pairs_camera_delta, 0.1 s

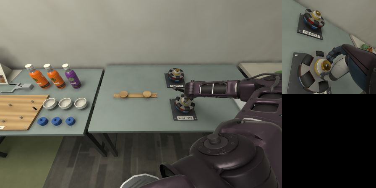R 282 29 738, 0 64 77, 60 -61 51, 45, tips 12 10 104, 20 68 105, 5 68 105, -8 34 55, -18 32 50. Base. Head -31 50. Camera 689, 0 -64 -77

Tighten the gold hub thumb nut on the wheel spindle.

position x=+0 y=+0 z=-1 rotation rx=-0.1 ry=-15.9 rz=-19.0 grip=-1 thumb thumb_x=+0 thumb_y=+0 thumb_z=+0 index index_x=+0 index_y=+0 index_z=+0 middle middle_x=+0 middle_y=+0 middle_z=+0 ring ring_x=+0 ring_y=+1 ring_z=+0 little little_x=+0 little_y=+0 little_z=+0 | base forward=+0 left=+0 turn_left=+0.0
